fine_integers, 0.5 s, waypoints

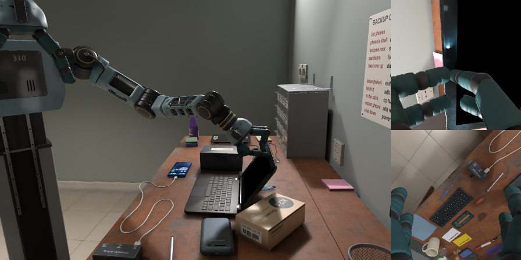R 551 18 410, 0 0 -100, 0 100 0, 112, tips 19 -66 131, 19 66 131, -19 66 131, -19 -66 131. L 604 597 150, 51 52 -69, -48 -48 -73, 0, tips 1 -1 132, 19 -13 105, -19 -13 106, -19 13 106. Camera 1145 -33 416, -80 56 -22, 58 81 -4
55083,1830,40965,13,-31400,27,11170,1858,-6583,13116,1857,6567,13122,-1857,6567,13122,-1857,-6567,13122,60434,59747,14980,-21796,9029,-3897,0,100,-86,13223,1857,-1274,10525,-1857,-1293,10564,-1857,1259,10567

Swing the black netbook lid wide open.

55093,1853,40940,14,-31406,13,11170,1858,-6583,13117,1857,6567,13123,-1857,6567,13123,-1857,-6567,13123,60889,60110,14599,-22002,9129,-3801,0,119,-62,13244,1857,-1339,10553,-1857,-1325,10518,-1857,1298,10630
